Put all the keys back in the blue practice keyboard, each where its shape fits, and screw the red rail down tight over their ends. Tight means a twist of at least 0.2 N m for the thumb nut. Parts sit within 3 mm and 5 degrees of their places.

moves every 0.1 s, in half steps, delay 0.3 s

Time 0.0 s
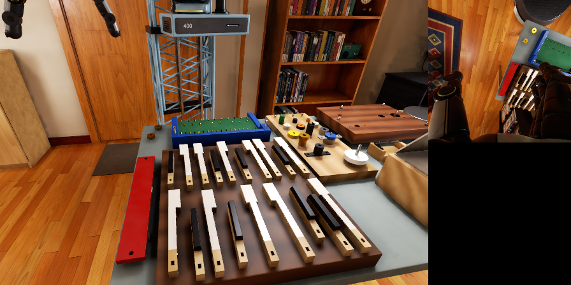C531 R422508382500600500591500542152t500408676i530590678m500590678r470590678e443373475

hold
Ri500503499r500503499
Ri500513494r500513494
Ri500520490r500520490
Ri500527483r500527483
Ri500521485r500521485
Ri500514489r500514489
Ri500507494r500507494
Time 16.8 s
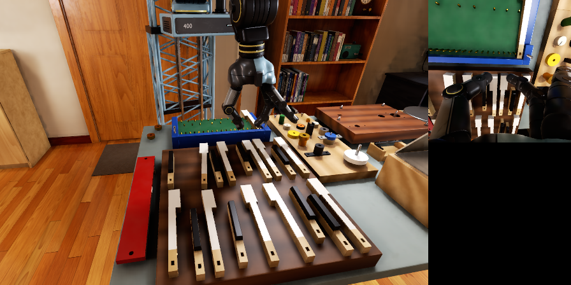C531 R524567391507600503598493517029t500472676i530617663m500525678r470618663e494397441

R487502387i500502498
R489500388498502499500i500503498
R489500388i500504496r500504496e494558464
R488502389497502498500i500502498
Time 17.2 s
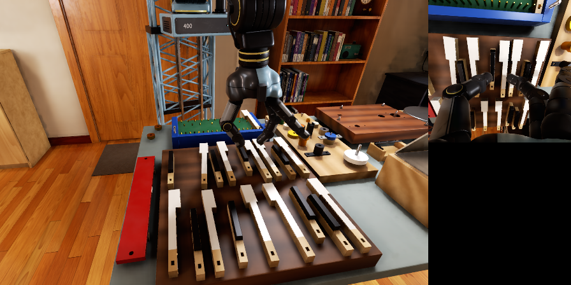C531 R522567364507600503599493515029t500472676i530622660m500525678r470622659e490409431

R490504393
R491510415r500503497
R495520447
R499520478
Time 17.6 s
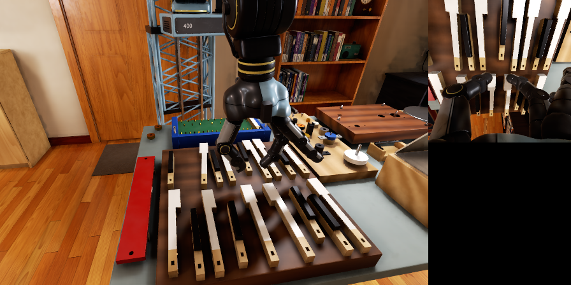C531 R520567343508600502599492514029t500472676i530625657m500525678r470622659e489419425

R499510494
hold
Rr500503497
hold
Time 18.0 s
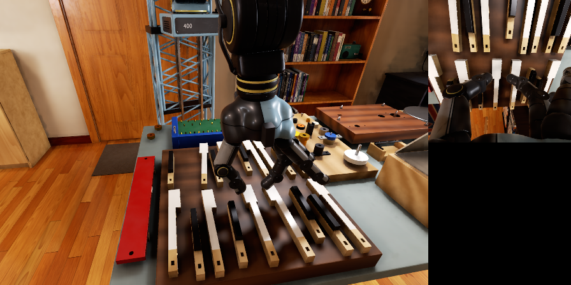C531 R519571333508600502599492514029t500472676i530625657m500525678r470621660e488431419

hold
R500496500r500503497
R498492499
R498494499500502500500
Rr500503497
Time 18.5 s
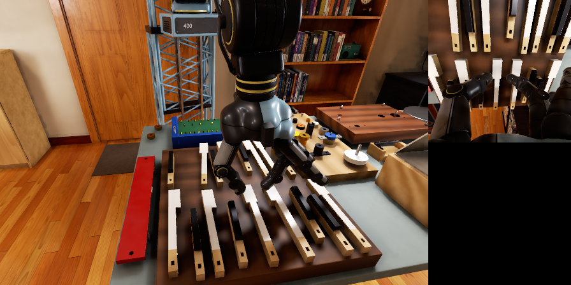C531 R518570333508600501599492514029t500472676i530625657m500525678r470620661e488430420

hold
Rr500503497
Rr500507494
hold
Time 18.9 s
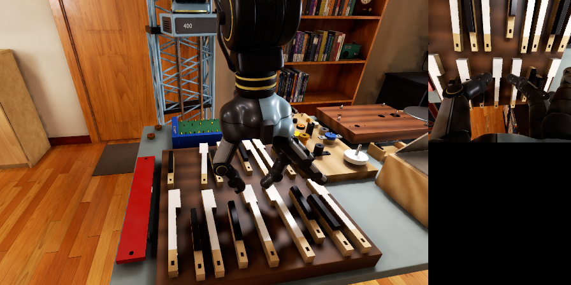C531 R518569333508600501599492513029t500472676i530625657m500525678r470618663e488430420

Rr500507493
Rr500503497
Rr500502498
R499508502r500502498
R499514502r500504496
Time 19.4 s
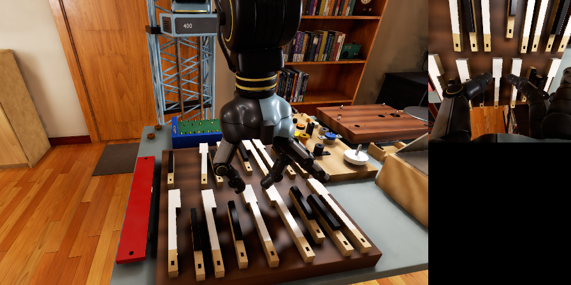C531 R518569333508600501599492513029t500472676i530625657m500525678r470624658e488430420

R499520502
R500518500
R500522500
R500524500r500503497
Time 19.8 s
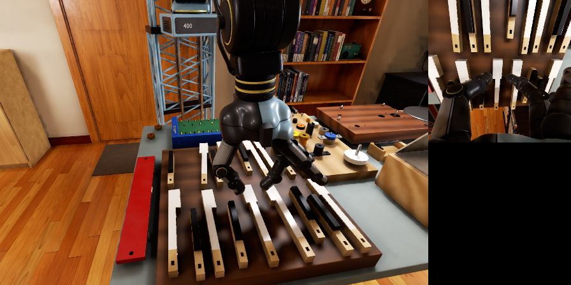C531 R518571333508600502599492513029t500472676i530625657m500525678r470622660e488431419

R500520500
R500510500
Rm500501500
hold
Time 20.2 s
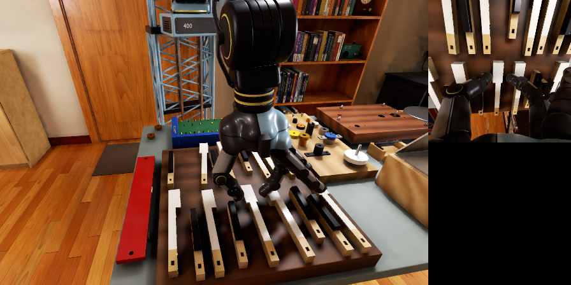C531 R518576333508600502599492513029t500472676i530625657m500525678r470622660e488434418

R502502501r500503497
Rt500500501
hold
Rt500502500m500498500r500505496
Rt500505500m500496500
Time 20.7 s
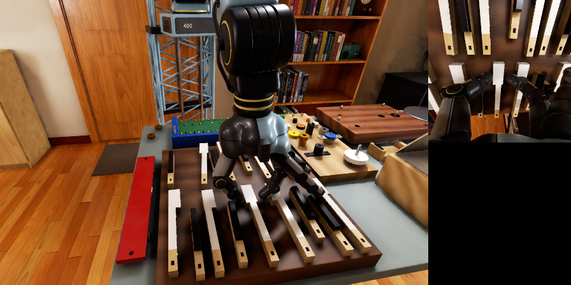C531 R518577333508600501599492513029t500472675i530625657m500525678r470620661e489434418

Rm500496500
Rt500505500m500496500
Rt500505500m500496500
Rt500501500m500498500
Rt500506498i500496504m500491497r500497502
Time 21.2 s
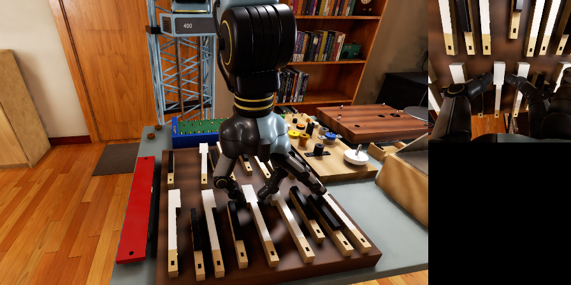C531 R518577333507600501599492513023t500475676i530625657m500522678r470624657e489434418

Rt500510496i500493506m500484493r500493506
R500496500t500513495i500493506m500481492r500493506
R500482500t500513495i500492506m500481493r500492506
R500462504i500492506r500492506
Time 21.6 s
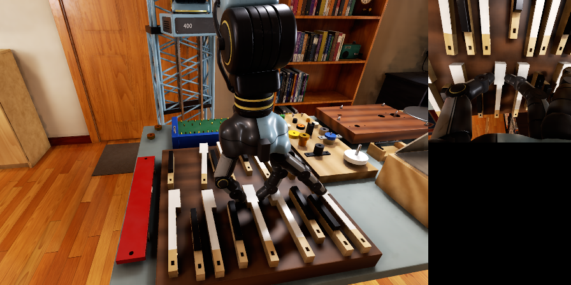C531 R518577333508600501599492513018t500478676i530623658m500519678r470623659e489434418

R501440514i500492506r500492506
R503438537i500492505r500492505
R504460570500498500500i500492505r500492505
R506484597502498501500i500492505r500492505
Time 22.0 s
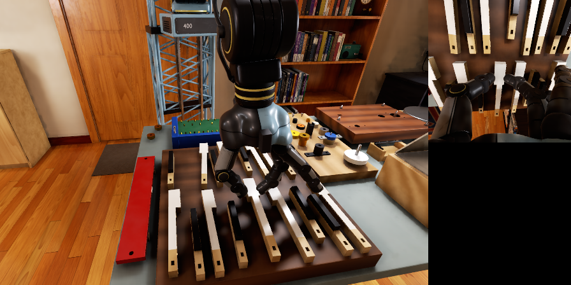C531 R518572334508600501599492513017t500478675i530613666m500519677r470613666e488432419

R506496605i500492504r500492504
R508498606
R508500606503498499500
R508498606i500495502r500495502
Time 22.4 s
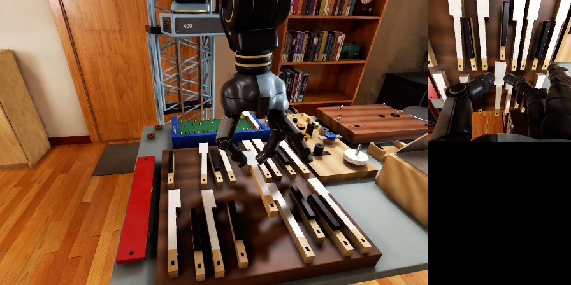C531 R519565350508600501599492514017t500478675i530604672m500519677r470604672e488417426

R505498606e515452537
R505498606e519456538
R508498606502498501500e513460536
R506500605e511464535
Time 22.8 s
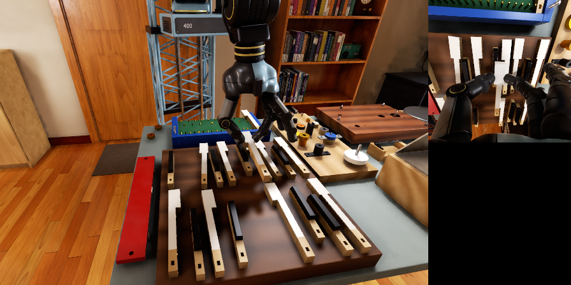C531 R521565375508600502599492515017t500478675i530596676m500519677r470596676e490402436

R506500605
R506498605
R508498606504498500500
R505498606
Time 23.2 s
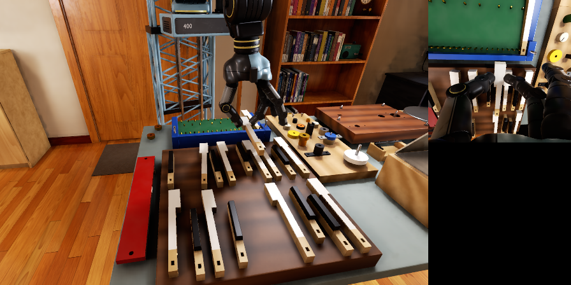C531 R522565395508600502598492516017t500478675i530595676m500519677r470595676e492395442

R505500606
R507500603
R506502597
R504508578502498501500
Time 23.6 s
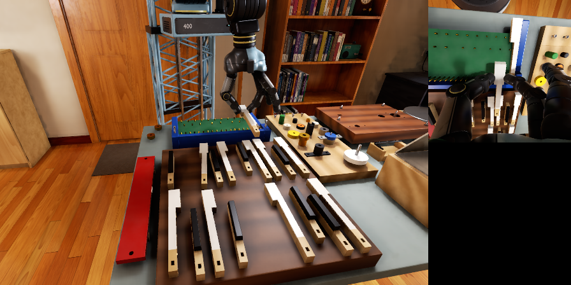C531 R523564417508600503598492516017t500478675i530595676m500519677r470595676e495389450

R502518546
R502522520
R501516506
R500506500
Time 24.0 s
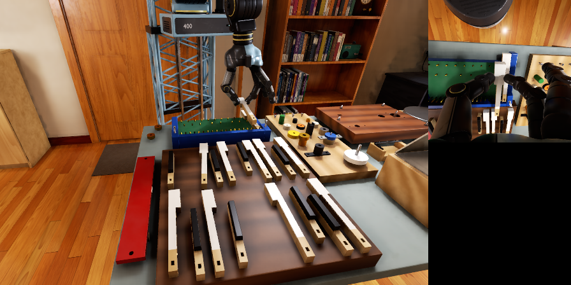C531 R525566436507600503598492517017t500478675i530595676m500519677r470595676e499385455

R500502500
hold
hold
hold
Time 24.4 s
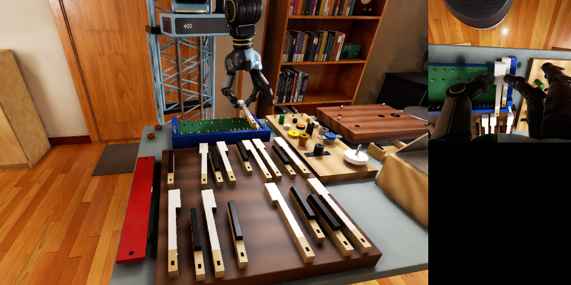C531 R525569437507600504598492517017t500478675i530595676m500519677r470595676e501387453

hold
R494502501500498500500
R490504501498494499500
R492508502
R497512501
R500516500
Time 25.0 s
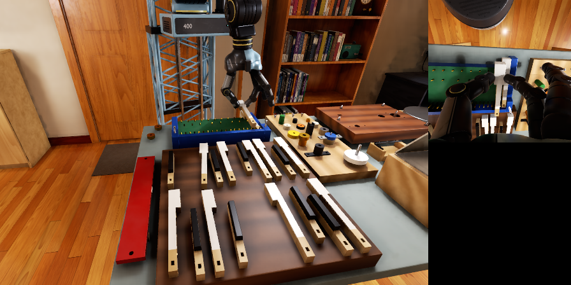C531 R524569437507600504598492518017t500478675i530595676m500519677r470595676e501387453

R501518498
R498518499
R500518500
R502512501500502500500
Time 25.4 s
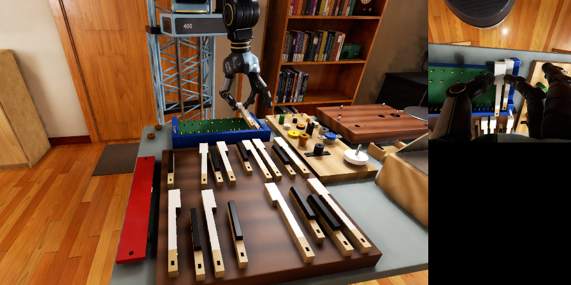C531 R523572437507600503598492520017t500478675i530595676m500519677r470595676e501390450

hold
R502500501
hold
hold
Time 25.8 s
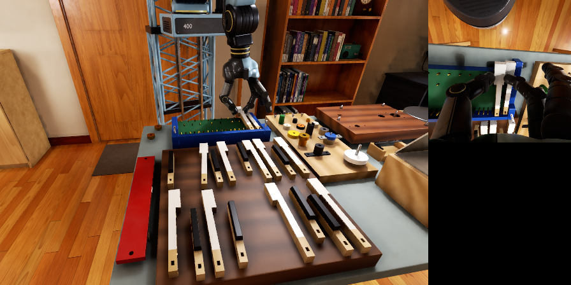C531 R523575437507600504598492519017t500478675i530595676m500519677r470595676e502392448

R500500500
Rt500510497m500486495
Rt500503499m500495499
Rt500499500m500501500
hold
Rm500501500
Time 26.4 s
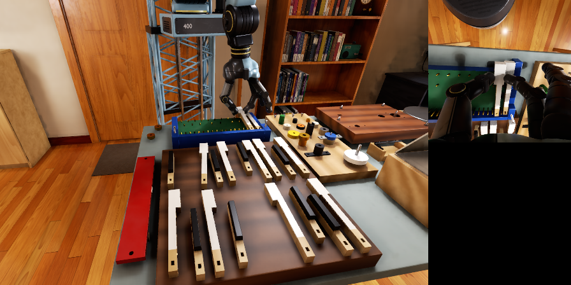C531 R524575437508600503598492519017t500478675i530595676m500519677r470595676e503392448

Rt500499500m500501500
Rt500497500m500503500
Rt500496500m500504500
Rt500497500
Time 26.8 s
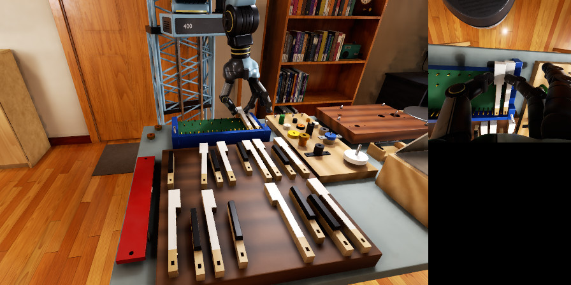C531 R524575437508600503598492519020t500476676i530595676m500520678r470595676e503392448

Rt500499500
R500498500t500501500m500501500
R500486500m500499500
R500472496i500510495m500501500r500510495
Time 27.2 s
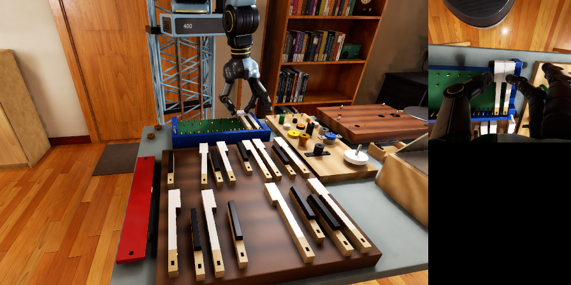C531 R524575437508600503598492519027t500473676i530595676m500524678r470595676e503392448

R497460475500502500500t500499500i500519489r500519489
R495460447i500520488r500520488
R493476420500502500500i500518488r500518488
R490492405i500511492r500512491
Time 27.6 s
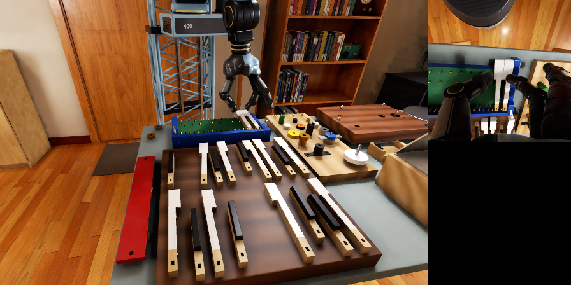C531 R524571437507600503598492519027t500474676i530600674m500524678r470600674e502390450

R490500398498502499500i500507494r500508494e477522469
R491502396e479524469
R492500399498502499500i500503497r500502498e479528469
R490502398e479530469
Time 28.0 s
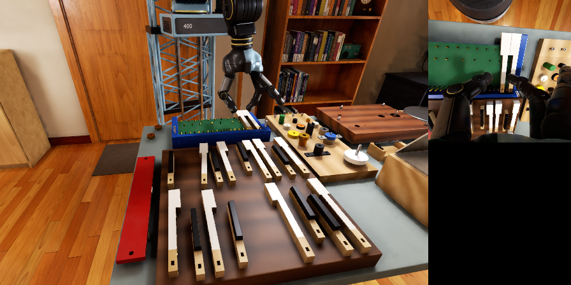C531 R522567419507600503598492518029t500473676i530621660m500525678r470621660e495388450

R490500398498502499500i500501499e481532470
R492502399498504499500e482534468
R492502401e484534469
R492504410497502498500e488534469
